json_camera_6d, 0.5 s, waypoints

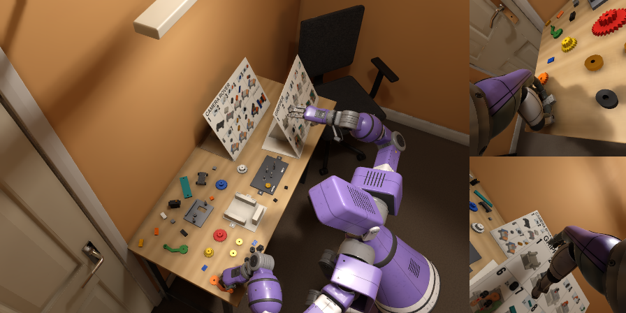R 290 -162 1649, -36 2 93, -87 -36 -33, 96, tips 15 -12 123, 21 106 124, 4 106 125, -13 107 122. L -7 501 1482, 2 71 70, 100 1 -3, 4, tips 18 -33 106, 19 -60 107, 6 -44 67, -10 -41 60. Base. Camera 1495, -2 -58 -82
{"right": {"position": [0.290, -0.162, 1.649], "rotation": [-0.331, 0.931, -0.152, -0.872, -0.364, -0.327], "gripper": 0.096, "thumb": [0.015, -0.012, 0.123], "index": [0.021, 0.106, 0.124], "middle": [0.004, 0.106, 0.125], "ring": [-0.013, 0.107, 0.122]}, "left": {"position": [-0.007, 0.501, 1.482], "rotation": [0.031, -0.704, 0.710, 0.999, 0.011, -0.032], "gripper": 0.004, "thumb": [0.018, -0.033, 0.106], "index": [0.019, -0.060, 0.107], "middle": [0.006, -0.044, 0.067], "ring": [-0.010, -0.041, 0.060]}, "base": [0.000, 0.000, 0.000]}

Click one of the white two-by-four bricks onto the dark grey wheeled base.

{"right": {"position": [0.290, -0.162, 1.649], "rotation": [-0.331, 0.931, -0.152, -0.872, -0.364, -0.326], "gripper": 0.096, "thumb": [0.015, -0.012, 0.123], "index": [0.021, 0.106, 0.124], "middle": [0.004, 0.106, 0.125], "ring": [-0.013, 0.107, 0.122]}, "left": {"position": [-0.007, 0.496, 1.474], "rotation": [0.032, -0.704, 0.710, 0.999, 0.010, -0.035], "gripper": 0.000, "thumb": [0.018, -0.036, 0.105], "index": [0.019, -0.055, 0.106], "middle": [0.006, -0.045, 0.063], "ring": [-0.010, -0.042, 0.057]}, "base": [0.000, 0.000, 0.000]}
